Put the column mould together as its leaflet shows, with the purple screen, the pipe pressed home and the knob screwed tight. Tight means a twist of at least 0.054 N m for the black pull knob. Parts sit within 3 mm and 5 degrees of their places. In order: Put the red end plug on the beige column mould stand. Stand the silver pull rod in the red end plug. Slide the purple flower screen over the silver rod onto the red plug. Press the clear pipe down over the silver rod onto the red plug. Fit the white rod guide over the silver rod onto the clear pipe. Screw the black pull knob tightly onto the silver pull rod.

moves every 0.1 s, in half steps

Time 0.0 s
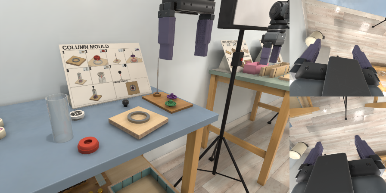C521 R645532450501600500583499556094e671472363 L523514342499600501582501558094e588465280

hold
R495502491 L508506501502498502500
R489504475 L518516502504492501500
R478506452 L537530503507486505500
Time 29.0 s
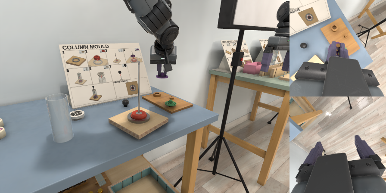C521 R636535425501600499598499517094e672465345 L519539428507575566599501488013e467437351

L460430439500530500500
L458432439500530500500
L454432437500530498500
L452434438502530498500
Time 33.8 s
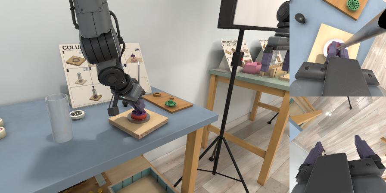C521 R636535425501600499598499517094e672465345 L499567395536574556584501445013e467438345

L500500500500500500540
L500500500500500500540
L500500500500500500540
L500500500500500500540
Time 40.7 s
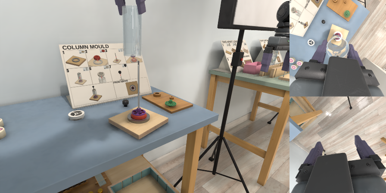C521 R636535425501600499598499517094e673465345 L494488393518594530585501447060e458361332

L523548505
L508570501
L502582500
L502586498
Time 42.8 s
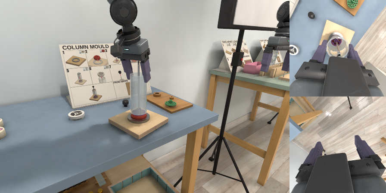C521 R636535425501600499598499517094e673465345 L497539393518593531585501448060e454408343

L500508500
L500508500
L502510498
L502510500
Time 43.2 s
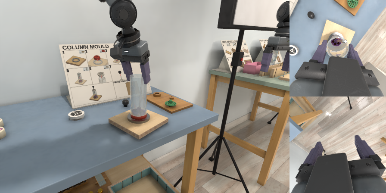C521 R636535425501600499598499517094e672465345 L497541393518593531585501448060e455410343

hold
hold
hold
L500502500
L498508500
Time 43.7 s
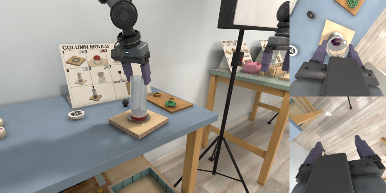C521 R636535425501600499598499517094e673465345 L497541393518593531585501448060e455410343

L500510500
L500510500
L500508500
L500510500
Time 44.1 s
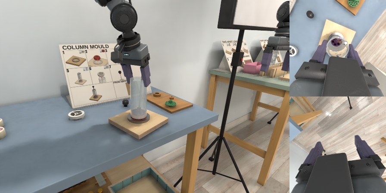C521 R636535425501600499598499517094e672465345 L497543393518593531585501448060e455412344

hold
hold
L502504498
L502498498
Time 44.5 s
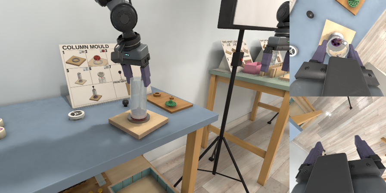C521 R636535425501600499598499517094e672465345 L497543393518593531585501448060e455412344

L502492500
L500486500
hold
L500496500
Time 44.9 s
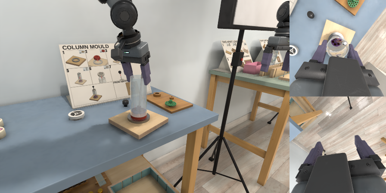C521 R636535425501600499598499517094e673465345 L497541393518593531585501448060e455410343

hold
hold
L500504500
L500508498
L500508498
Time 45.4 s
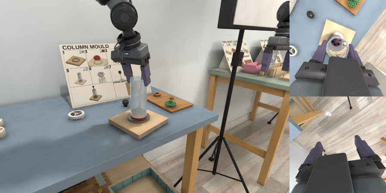C521 R636535425501600499598499517094e673465345 L497542393518593531585501448060e455411343

L500506500
L500504500
hold
hold
L500502500500500500535
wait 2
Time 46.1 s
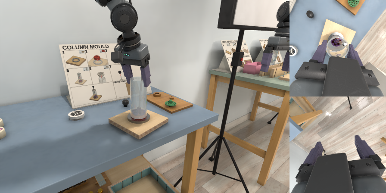C521 R636535425501600499598499517094e672465345 L497543393518593531585501448060e455412343

hold
hold
hold
hold
hold
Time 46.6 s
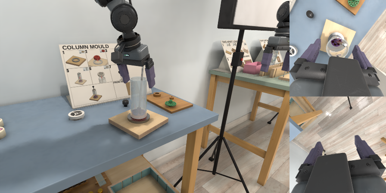C521 R636535425501600499598499517094e673465345 L497543393518593531585501448094e455412344

L500492500
L500478500
L496466499500498500500
L491462493500494500500
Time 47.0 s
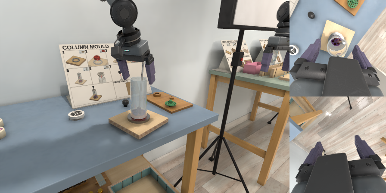C521 R636535425501600499598499517094e672465345 L497539393518593531586501448094e454408343

L476464483500486500500
L452470472500476500500
L434480470500468498500
L421496478502464498500
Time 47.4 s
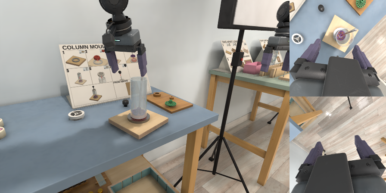C521 R636535425501600499598499517094e672465345 L487532388513594533593500463094e453398340

L416514492502464500500
L417530500500464500500
L423540510500464500500
L426546517500464502500
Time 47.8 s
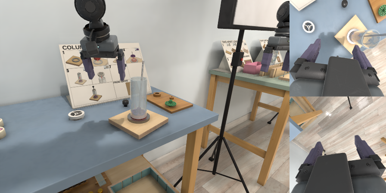C521 R636535425501600499598499517094e672465345 L469538388503593536600500490094e453400340

L430550523502464502500
L435552526502464500500
L437554528500464500500
L439556532500464502500
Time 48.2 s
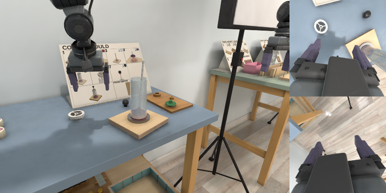C521 R636535425501600499598499517094e673465345 L456548393495593537599500514094e455412343

L441558530500464502500e517562526
L441556532500464500500
L441552532500466502500
L447548529500468502500
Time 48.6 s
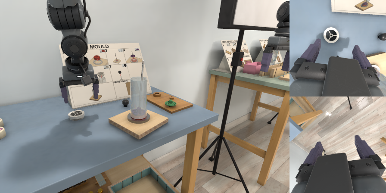C521 R636535425501600499598499517094e673465345 L443560400485593534591500541094e460426349

L459542523500472500500
L468530520500480500500
L479518513500488502500
L493506505500494502500
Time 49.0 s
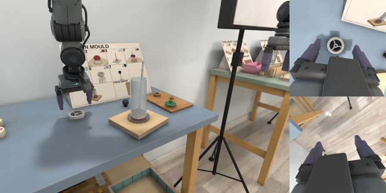C521 R636535425501600499598499517094e673465345 L434569405478593531582500557094e465435354

hold
hold
hold
L500510498
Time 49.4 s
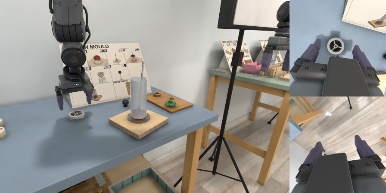C521 R636535425501600499598499517094e673465345 L434569405477592531581501558094e465435354

L498520498
L500528498
L498530498
L500530500
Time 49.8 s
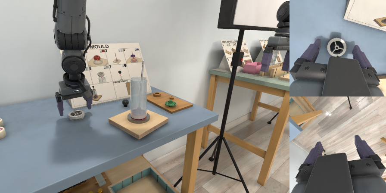C521 R636535425501600499598499517094e673465345 L433575405478593531581501558094e469441356

L500524500
L500514500
hold
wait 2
L500500500500500500460
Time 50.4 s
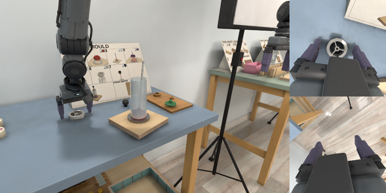C521 R636535425501600499598499517094e673465345 L433578405477592531581501558094e472444358

L500500500500500500460
L500500500500500500460
hold
L500500500500500500466
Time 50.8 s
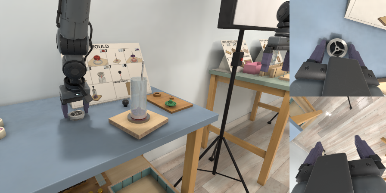C521 R636535425501600499598499517094e673465345 L433578405477592531581501558061e472444358

hold
hold
hold
L500490500
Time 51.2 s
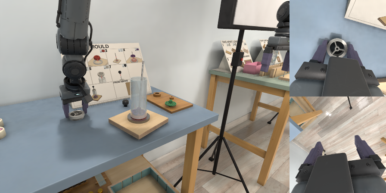C521 R636535425501600499598499517094e673465345 L433578405477592531581501558059e472444358

L502474502
L508452501
L524428499
L540416497500502500500e447410466
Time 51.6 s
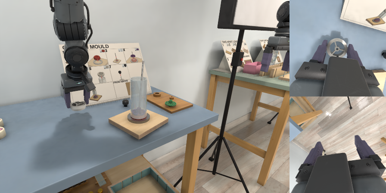C521 R636535425501600499598499517094e673465345 L436568405477592531581501558059e464434352

L552412497
L560414498
L566418496
L570420493500502498500
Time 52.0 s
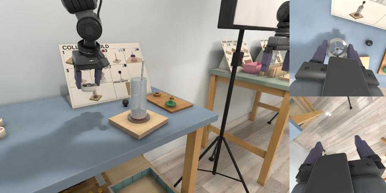C521 R636535425501600499598499517094e672465345 L451546404477592531582501557059e456415346

L571420491
L571422489
L573424487
L577426486500502500500
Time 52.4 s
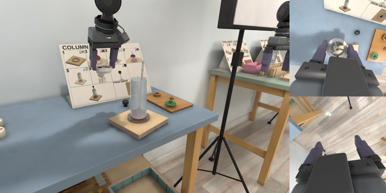C521 R636535425501600499598499517094e672465345 L464531401478592531582501557059e453401342

L579430486
L583436486
L587444483
L582462482
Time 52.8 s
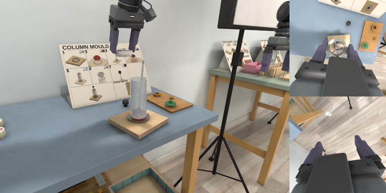C521 R636535425501600499598499517094e672465345 L485515397478592531583501556059e452394341

L568484481
L551506486500502500500
L533522492
L518522496
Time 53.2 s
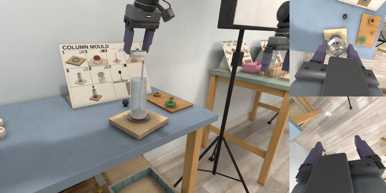C521 R636535425501600499598499517094e673465345 L495517395478593531583501555059e453399341

L508512499
hold
hold
hold
L498504500
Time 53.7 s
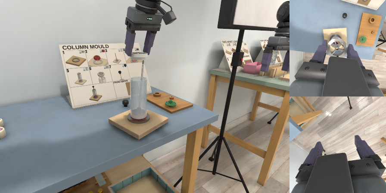C521 R636535425501600499598499517094e672465345 L495518395478592531583501556059e453401341

L498508500
L500510500
L500510500
L502508500
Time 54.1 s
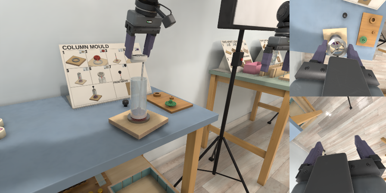C521 R636535425501600499598499517094e672465345 L495520395478592532583501556059e453403341

L502508498
L502510498
L500512496
hold
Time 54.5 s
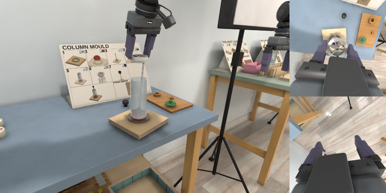C521 R636535425501600499598499517094e672465345 L495520395479592532583500556059e453403341

hold
L501510496
hold
L500506496
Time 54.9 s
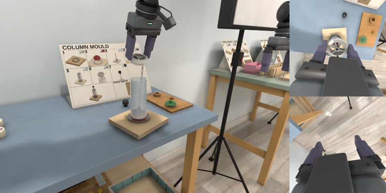C521 R636535425501600499598499517094e672465345 L496521395478592532583501555059e454404341

L498496498
L498484502
L500488502496500497500
L502498500491500495500
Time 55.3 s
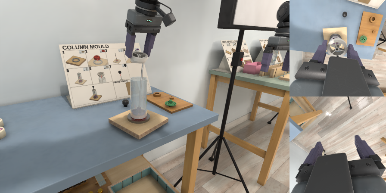C521 R636535425501600499598499517094e673465345 L496519395479593530583501555059e453402342

L500502500487500494500
L500502498485500492500
L500502498483500492500
L502500498483500494500
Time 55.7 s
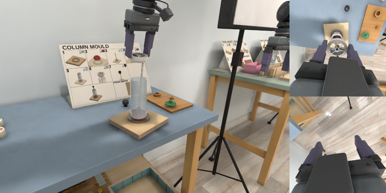C521 R636535425501600499598499517094e673465345 L496520394485597519583502555059e453403344

L500500500487500494500
L498502498489500495500
L500504500494500497500
L502506500
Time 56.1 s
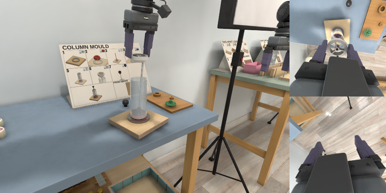C521 R636535425501600499598499517094e673465345 L496520394488598512583503555059e453405345

L500506498
L500506498
L500506500
L500506500
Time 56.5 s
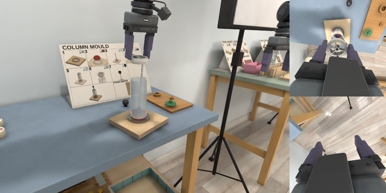C521 R636535425501600499598499517094e673465345 L496522394488598512583503555059e453406345

L500504500
hold
hold
L500490500
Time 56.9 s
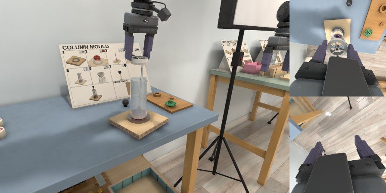C521 R636535425501600499598499517094e672465345 L496522394488598512583503555059e454406345

L500482498498500500500
L500488500491500495500
L500498500487500492500
L498504500489500493500
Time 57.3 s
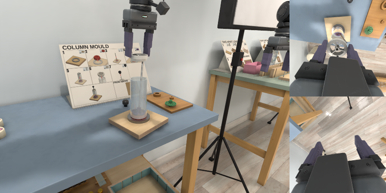C521 R636535425501600499598499517094e672465345 L496520394492599506584504555059e453406346

L500508500
L500508500
L502508500
L500508500
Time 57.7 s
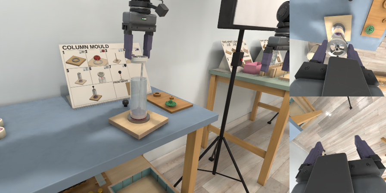C521 R636535425501600499598499517094e673465345 L496522394492600505584504555059e454408347

L500506500
L498504500
hold
L500500500
hold
L500502500
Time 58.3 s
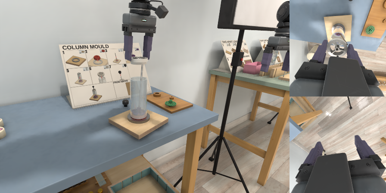C521 R636535425501600499598499517094e672465345 L496522394492600505584504555059e454408347

L500512500
L500526500
L500542498
L502546500
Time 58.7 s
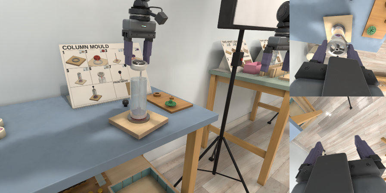C521 R636535425501600499598499517094e672465345 L496528394492600505584504555059e455412348

L500540500
L498532500e505516509
L500520500
L500510502
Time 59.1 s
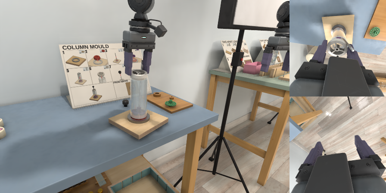C521 R636535425501600499598499517094e673465345 L495534394492600505584504555059e456415349

L502512500
L502516500
L502520502
L502522502
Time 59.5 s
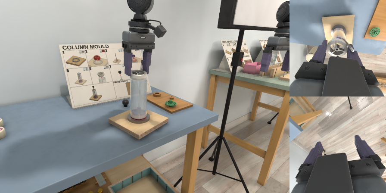C521 R636535425501600499598499517094e672465345 L495535394493600505584504554059e456416349

L504522500
hold
hold
hold
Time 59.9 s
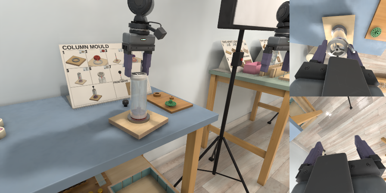C521 R636535425501600499598499517094e672465345 L495536394492600504584504554059e456417349

L504502503
L504492503
L504492503
L500496502
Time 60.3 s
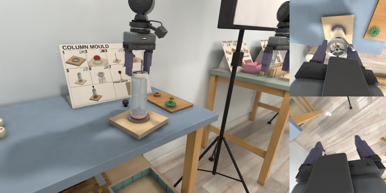C521 R636535425501600499598499517094e673465345 L496535394492600505584504555059e456416349

L500502502
L502506502
L502508500
L500508500
